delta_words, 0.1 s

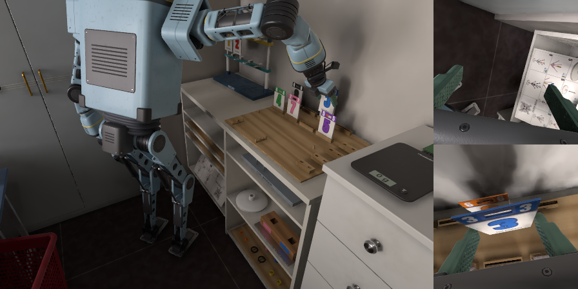R 449 514 1111, 51 81 28, 51 -2 -86, 74. L -533 994 1411, 45 80 39, 72 -58 37, 110. Base. Camera 1435, -1 55 84, 100 3 0

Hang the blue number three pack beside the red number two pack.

R left 33 up 16 away 37 tipnear 1 tipleft 1 close 10 L right 0 B500500500
